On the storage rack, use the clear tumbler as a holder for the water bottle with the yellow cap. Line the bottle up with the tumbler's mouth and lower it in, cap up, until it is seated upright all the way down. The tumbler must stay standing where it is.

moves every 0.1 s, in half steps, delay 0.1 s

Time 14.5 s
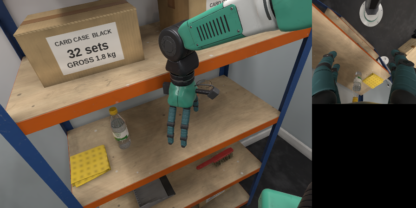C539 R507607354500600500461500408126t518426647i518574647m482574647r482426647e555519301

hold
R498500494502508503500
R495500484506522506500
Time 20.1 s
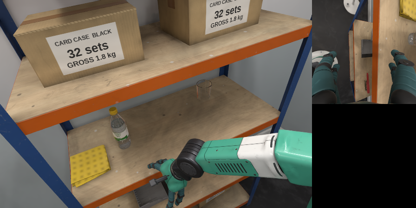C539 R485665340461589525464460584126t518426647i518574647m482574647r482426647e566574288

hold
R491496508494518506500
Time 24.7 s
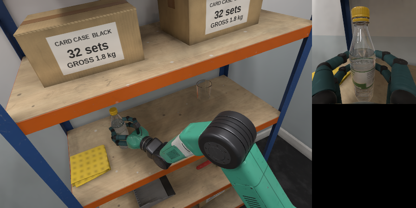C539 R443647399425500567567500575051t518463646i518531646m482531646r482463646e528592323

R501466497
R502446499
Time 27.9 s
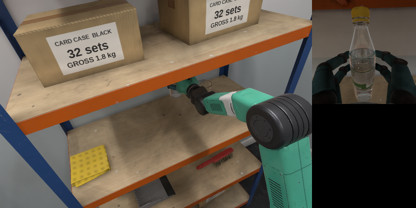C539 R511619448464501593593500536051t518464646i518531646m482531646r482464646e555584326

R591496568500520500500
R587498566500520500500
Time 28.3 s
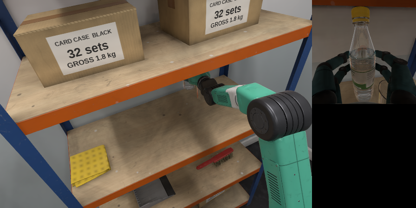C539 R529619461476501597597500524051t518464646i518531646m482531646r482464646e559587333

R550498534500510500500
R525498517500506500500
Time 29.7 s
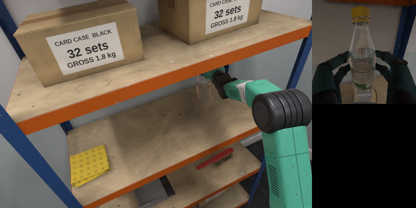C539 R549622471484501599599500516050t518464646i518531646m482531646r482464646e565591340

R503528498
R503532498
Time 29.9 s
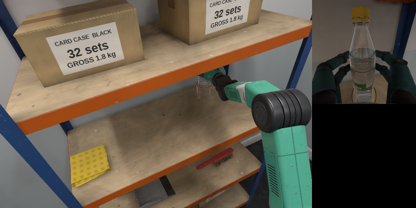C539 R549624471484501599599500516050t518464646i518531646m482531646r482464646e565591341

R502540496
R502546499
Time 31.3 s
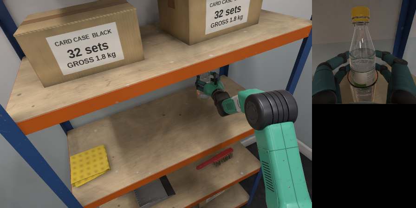C539 R549644470484501599599500516050t518464646i518531646m482531646r482464646e564598349

Rt500498500i500502500m500502500r500498500
Rt500496500i500503500m500503500r500497500
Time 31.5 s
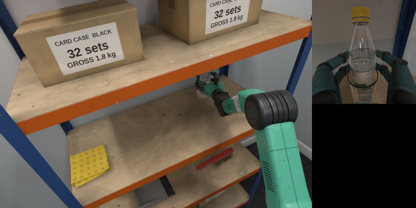C539 R549644470484500599599500516053t518463646i518532646m482532646r482463646e564598349

Rt500491500i500513500m500513500r500491500
Rt500477500i500528500m500528500r500477500
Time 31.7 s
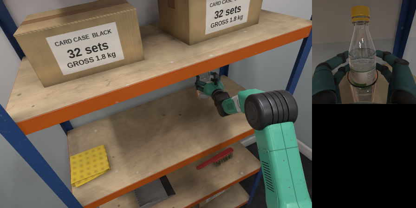C539 R549645470484501599599501516057t518460646i518534646m482534646r482461646e564598349

Rt500484500i500522500m500523500r500482500
Rt500492500m500512500r500490500
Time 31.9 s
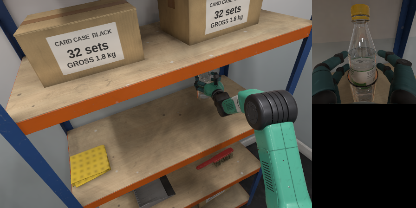C539 R549645470484501599599501516080t518450646i518546647m482546647r482451647e564598349

Rr500499500
hold
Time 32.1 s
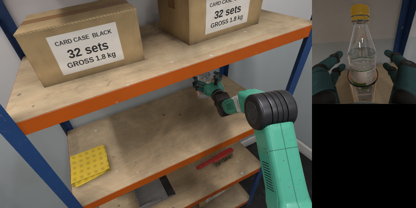C539 R549645470484501599599501516100t518442646i518558646m482558647r482442647e564598349

hold
hold
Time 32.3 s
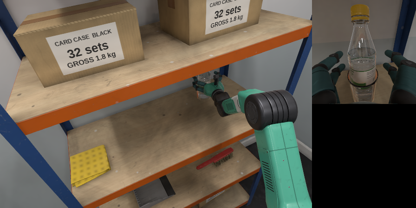C539 R549645470484501599599501516100t518442646i518558646m482558647r482442647e564598349

R501498490t500490500i500510500m500510500r500490500
R504496469
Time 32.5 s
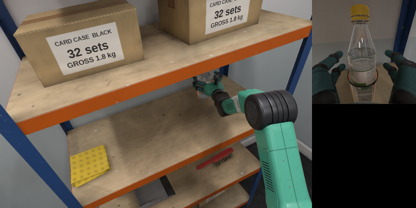C539 R549645470484501599599501516100t518442646i518558646m482558647r482442647e564598349

R509494444i500507500
R514490422
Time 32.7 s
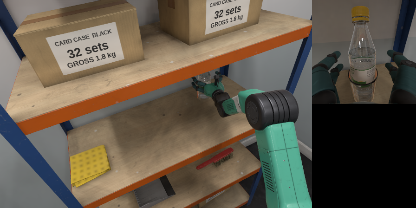C539 R549645468484501599599501516116t518434646i518566646m482566647r482434647e564597348

R515490412
R515488408
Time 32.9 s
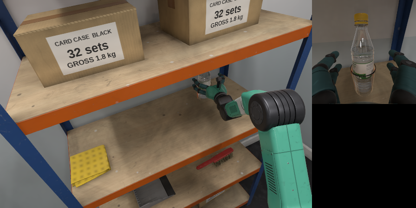C539 R551644461484501599599501516120t518432646i518568646m482568647r482432647e565593343

R512490419
R510492434
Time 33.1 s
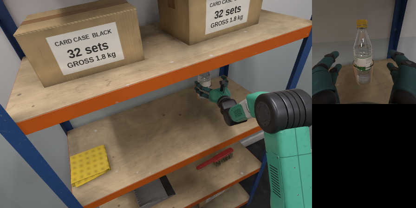C539 R552643453484501599599501516120t518432646i518568646m482568647r482432647e566589337

R506496458
hold
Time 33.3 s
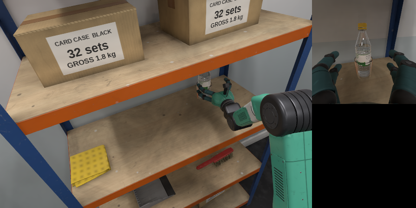C539 R553642446484501599599501516120t518432646i518568646m482568647r482432647e566586332

hold
R498500501
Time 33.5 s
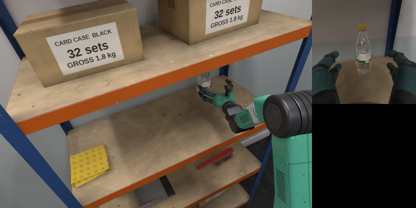C539 R553642443484501599599501516120t518432646i518568646m482568647r482432647e567585331

hold
hold
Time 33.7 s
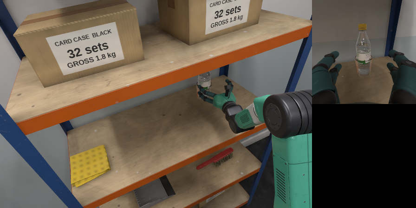C539 R553642443484501599599501516120t518432646i518568646m482568647r482432647e567585331

hold
hold
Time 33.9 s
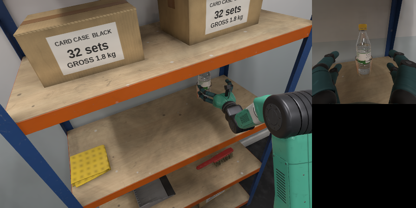C539 R553642443484501599599501516120t518432646i518568646m482568647r482432647e566585330

hold
hold
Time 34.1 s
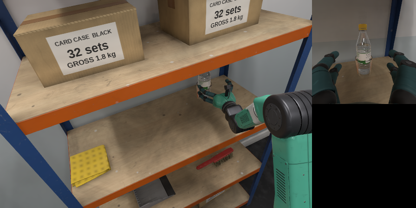C539 R553642443484501599599501516120t518432646i518568646m482568647r482432647e566585330

hold
hold
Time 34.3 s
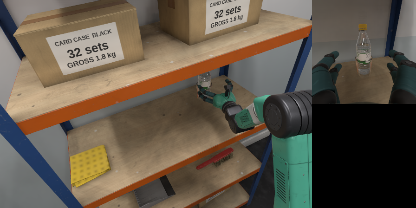C539 R553642443484501599599501516120t518432646i518568646m482568647r482432647e566585330

done
